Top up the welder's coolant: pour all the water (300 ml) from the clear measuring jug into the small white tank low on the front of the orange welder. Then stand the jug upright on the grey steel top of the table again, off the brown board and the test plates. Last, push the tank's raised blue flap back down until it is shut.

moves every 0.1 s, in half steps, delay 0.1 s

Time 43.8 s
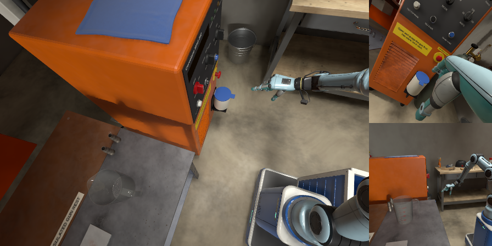C567 R581723378461591513414459530083t518487647i518623648m508552589r489548578l475546571e619601297

done
